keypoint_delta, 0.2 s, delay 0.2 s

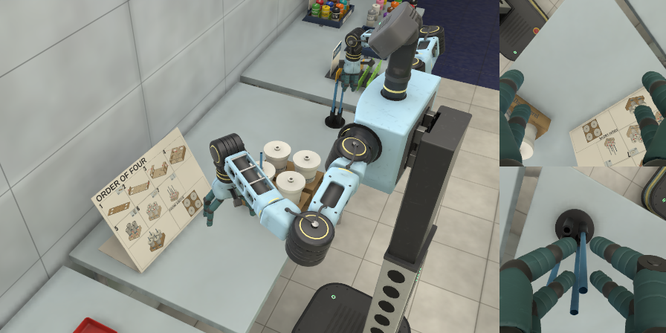R 417 1124 1787, 0 100 0, 1 0 -100, 11, tips 18 -13 131, 19 14 131, -19 15 131, -19 -15 131. L -50 990 938, 0 100 0, -95 0 -32, 105, tips 18 60 131, 19 -60 131, -19 -60 131, -19 61 131. Base. Camera 1325, 0 66 75, 100 0 0

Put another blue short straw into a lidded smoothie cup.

R500500500500500489500500511t500508500i500490500m500492500r500508500 L500500500504500502496500499i500500500m500500500r500500500 B500500500
